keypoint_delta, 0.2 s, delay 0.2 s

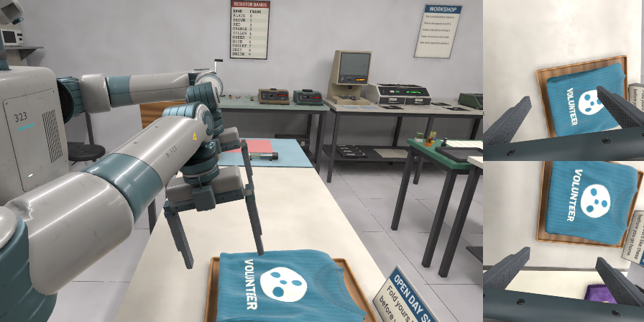R -22 378 498, 24 97 0, 97 -24 2, 128. L -29 378 777, 24 97 0, 97 -24 2, 128. Base. Camera 651, 1 35 94, 100 -3 0

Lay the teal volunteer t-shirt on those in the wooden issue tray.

done
